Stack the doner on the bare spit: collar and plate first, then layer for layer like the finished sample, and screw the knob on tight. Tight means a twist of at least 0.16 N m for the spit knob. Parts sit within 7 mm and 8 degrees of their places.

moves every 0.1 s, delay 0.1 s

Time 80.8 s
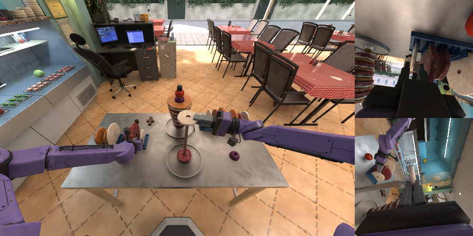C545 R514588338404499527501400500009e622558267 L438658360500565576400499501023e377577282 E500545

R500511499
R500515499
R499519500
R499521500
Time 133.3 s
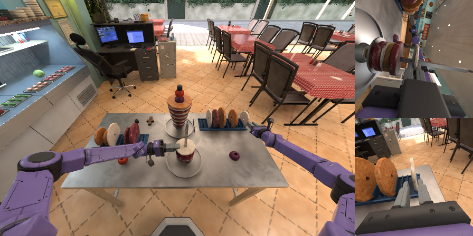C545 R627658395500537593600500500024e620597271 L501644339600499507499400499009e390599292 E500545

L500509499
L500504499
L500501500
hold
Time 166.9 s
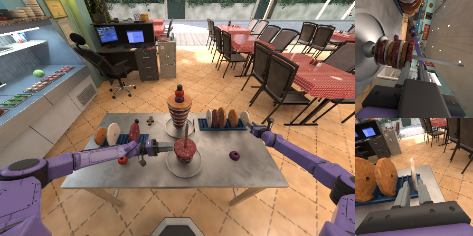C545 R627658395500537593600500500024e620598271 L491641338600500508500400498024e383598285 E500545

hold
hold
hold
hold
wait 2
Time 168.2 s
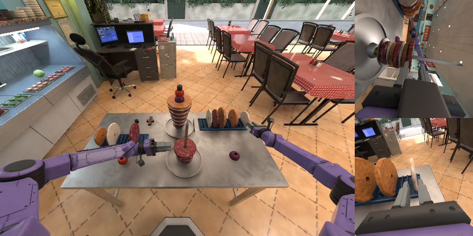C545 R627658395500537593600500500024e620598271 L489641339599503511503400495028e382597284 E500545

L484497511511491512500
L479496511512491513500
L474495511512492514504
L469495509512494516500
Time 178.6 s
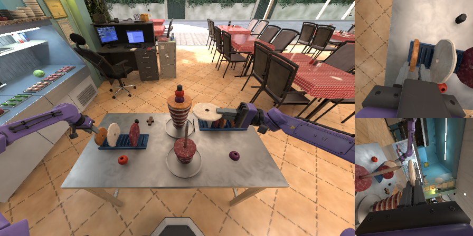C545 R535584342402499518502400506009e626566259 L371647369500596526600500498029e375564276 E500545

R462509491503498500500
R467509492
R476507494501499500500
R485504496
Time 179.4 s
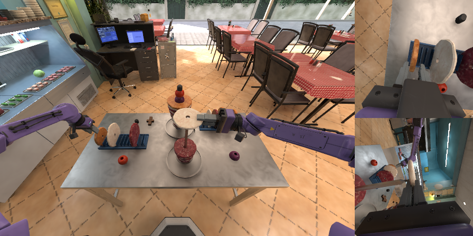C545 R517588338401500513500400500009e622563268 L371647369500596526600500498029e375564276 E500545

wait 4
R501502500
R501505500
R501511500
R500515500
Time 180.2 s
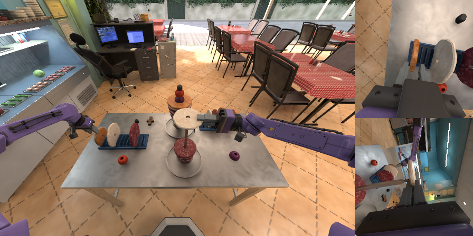C545 R517589338401500513500400500009e622564268 L371647369500596526600500498029e375564276 E500545

R500520500
R500522500
R501523500
R501524500
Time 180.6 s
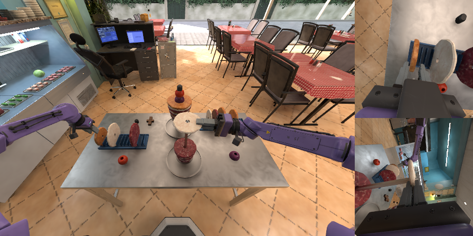C545 R517596338401500513500400500009e622566270 L371647369500596526600500498029e375564276 E500545

R501529500
R500535500
R500540500
R500543499
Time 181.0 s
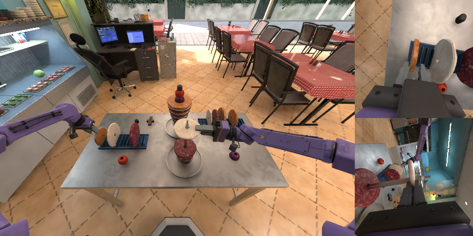C545 R517606338401500513500400500009e621569274 L371647369500596526600500498029e375564276 E500545

R501545499
R501547499
R500545500
R499541500
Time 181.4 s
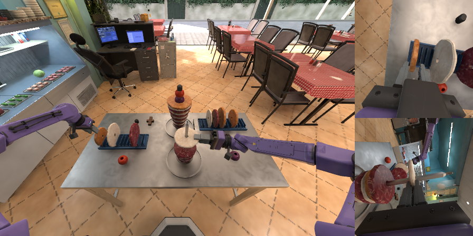C545 R517623338401499513501400500009e618576279 L371647369500596526600500498029e375564276 E500545

R499531500
R500522500
R500512500
R500506500
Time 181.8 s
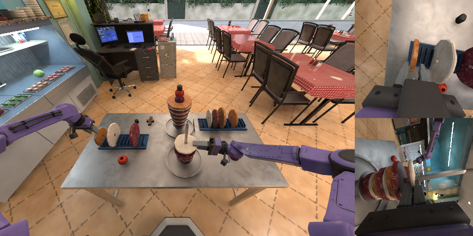C545 R517636338401499513501400500009e615582283 L371647369500596526600500498029e375564276 E500545

R500502500
hold
hold
R501498500500501500508
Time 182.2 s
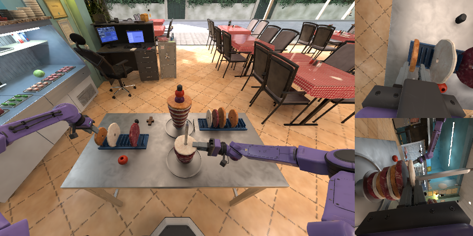C545 R517638338401500513500400500009e614583283 L371647369500596526600500498029e375564276 E500545

R501496500
hold
hold
R502500500
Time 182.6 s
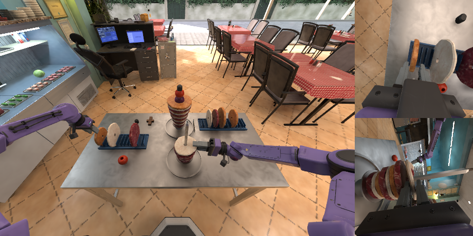C545 R517637338401500514500400500017e615583283 L371647369500596526600500498029e375564276 E500545

R505500500
R511499499
R516499498
R519499498
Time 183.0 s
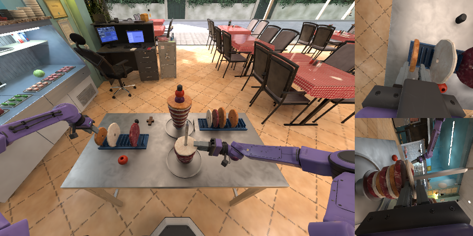C545 R519637338401500514500400500017e616582282 L371647369500596526600500498029e375564276 E500545

R519499498
R515500498
R509500498
R504500499
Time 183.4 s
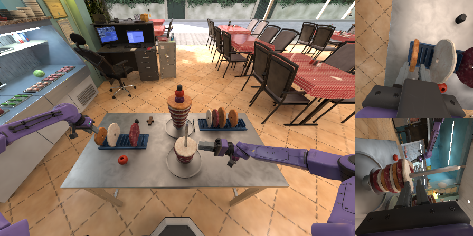C545 R526636337401500514500400500017e618582279 L371647369500596526600500498029e375564276 E500545

hold
hold
hold
R500501501498500500500
R499503505494501498500
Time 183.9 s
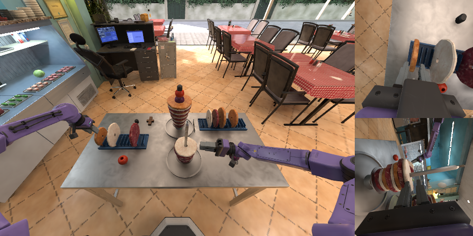C545 R527637337401500514500400500017e619582278 L371647369500596526600500498029e375564276 E500545

R499507510488504496500e499499501
R499510516482507494500e500499500
R501513521475511493500e501498499
R504516527469516492500e500496500
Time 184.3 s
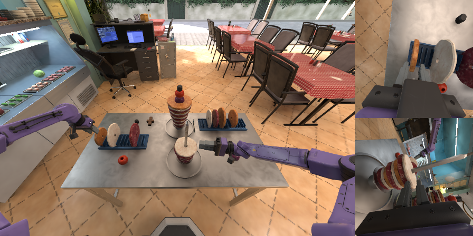C545 R526639340402506518497401514017e618582279 L371648369500596526600500498029e375564276 E500545

R507518532465521491500e500494501
R512518537462526492500e500494501
R518517540461532494500e499494502
R525514543462538497500e500493500
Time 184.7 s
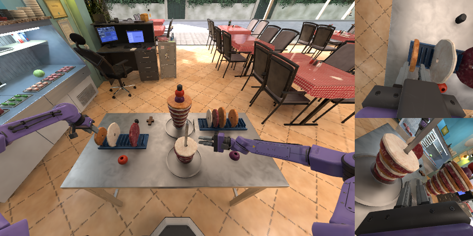C545 R529645352410527534496417555017e618579279 L371647369500596526600500498029e375563276 E500545

R531510544465543500500e500493500
R536505543468547504500
R540498541473550507500e499493501
R543493537478551511500e500494500
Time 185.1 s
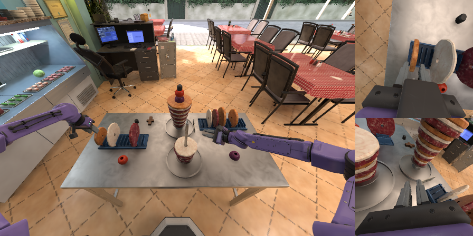C545 R539649368434549557533451580017e617577280 L371647369500596526600500498029e375563276 E500545

R545487534485551513500e500495500 Le499501499
R544483529490549515500e499495501
R541480523495545516500e499496501
R536480518498540516500e499495501
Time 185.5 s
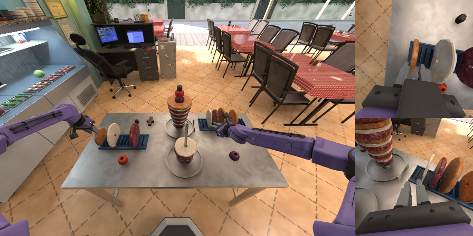C545 R557646382473557578587480545017e617575280 L371648369500596526600500498029e375564276 E500545

R531482513501533514500e499497501
R524484509502526511500e499497501
R517488505502518508500e499498501
R510493503502511505500e499498501
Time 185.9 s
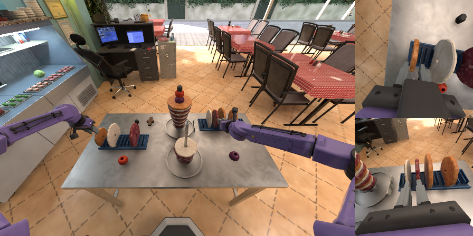C545 R568640386496554584600497506017e617574280 L371648369500596526600500498029e375564276 E500545

Re499499501
hold
hold
R500502501500500500504
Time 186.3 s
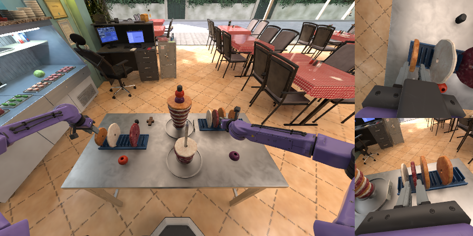C545 R570639386500552585600500500017e617573280 L371648369500596526600500498029e375564276 E500545

R500506503500500500506
R500515509
R500524514500500500505
R500529518
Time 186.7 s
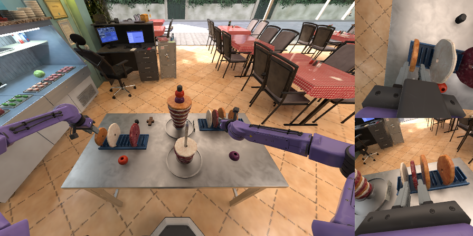C545 R570642389500552585600500500028e616574282 L371648369500596526600500498029e375564276 E500545

R500529517
R500521513
R500513507
R500505503
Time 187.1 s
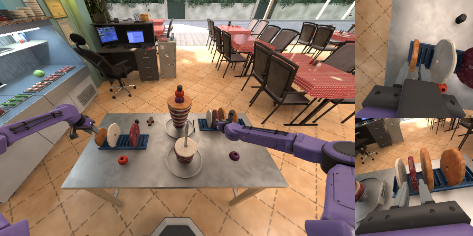C545 R570652394500553585600500500028e611580287 L371648369500596526600500498029e375564275 E500545

R500502501500500500504
hold
R500500500500500500497
hold
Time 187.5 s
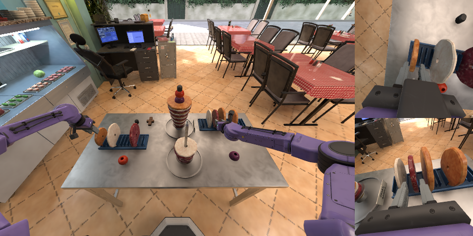C545 R570653395500552585600500500032e610581288 L371648369500596526600500498029e375564276 E500545

hold
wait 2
L500501501
L500503501500500500503
L499506502
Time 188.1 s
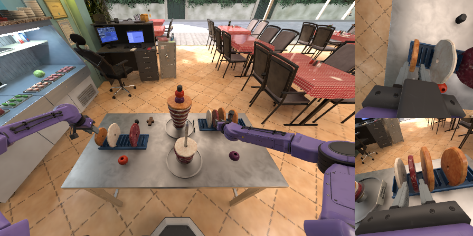C545 R570653395500552585600500500029e610581288 L371648369500596526600500498029e375564276 E500545

L499509502501500500496
L499512503
L500515503
L500515504
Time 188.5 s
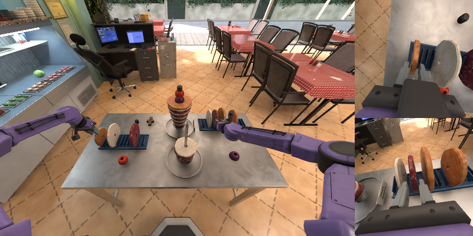C545 R570653395500552585600500500029e610581288 L370652370500596527600500498027e376566277 E500545

L500514504
L501510503
L500506502
hold
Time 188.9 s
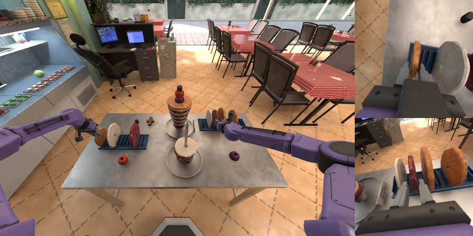C545 R570653395500552585600500500029e610581288 L370657371500596527600500498027e377568280 E500545

L500501500
hold
L500500500500500500493
hold
L500500500500500500493
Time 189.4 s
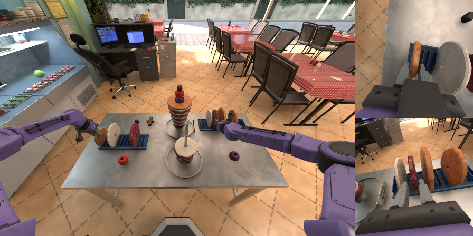C545 R570653395500552585600500500029e610581288 L370657371500596527600500498022e377568281 E500545

hold
L500500499500500500494
hold
hold
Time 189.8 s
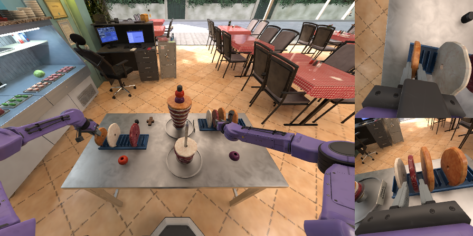C545 R570653395500552585600500500029e610581288 L370657371500596527600500498016e377568280 E500545

L500500500
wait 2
L500498500
L500496500
L500489499
L500480498
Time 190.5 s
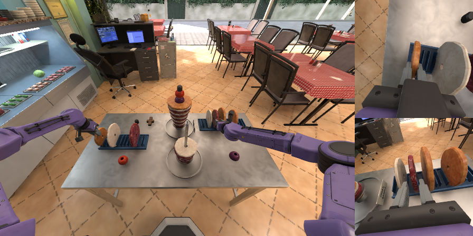C545 R570653395500552585600500500029e610581288 L370657371500596527600500498016e377568280 E500545

L501471497e494491488
R501499499 L501464496501501500500
L501456495502502500500
L500449495504504499500
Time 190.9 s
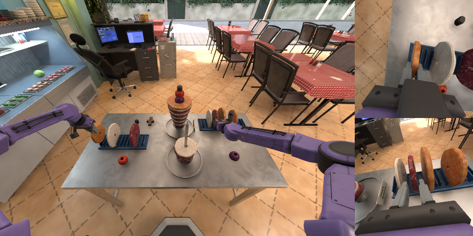C545 R570653395500552585600500500029e610581288 L370646370500596528600500498016e375565276 E500545

L501444495506505499500
L504443495507505498500
L510445494508505496500e489499473
L518449493508504493500e489504474
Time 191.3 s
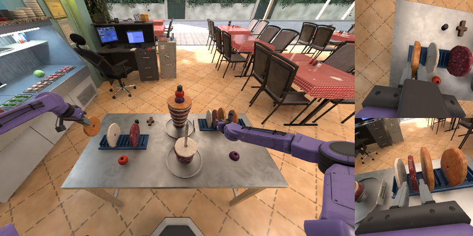C545 R570653395500552585600500500029e610581288 L371626368504594535600499492016e372560267 E500545

L530458492508503489500
L541466491508502485500
L550474490508501482500
L555477490508500481500
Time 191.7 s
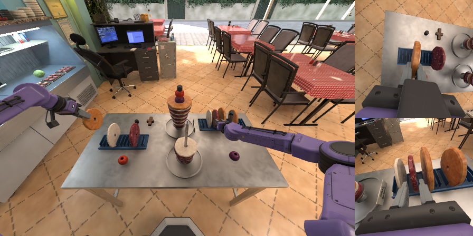C545 R570652395500552585600500500029e610580288 L383610365518588544598486488016e368562258 E500545

R500500500 L556478490508500480500
L556478491508500480500
L557477491508500479500
L557477491507500479500
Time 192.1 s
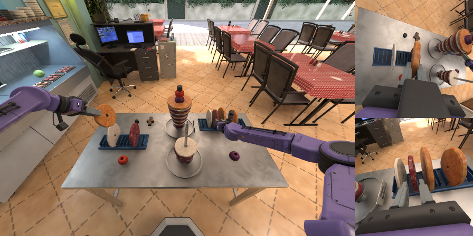C545 R570652395500552585600500500029e610580288 L401603362536578551593466486016e365569251 E500545

L554479490505501480500
L551481491503503481500
L548485491499505481500
L547489490496506481500
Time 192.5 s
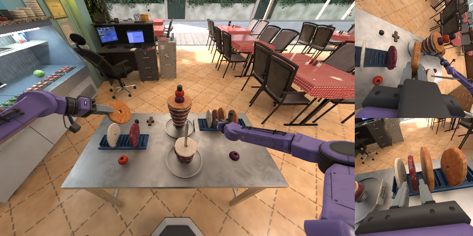C545 R570652395500552585600500500029e610580288 L423595358557561555580443482016e364572249 E500545

L546490490493507481500
L544490490492508481500
L543490490492509481500
L542492490493509481500
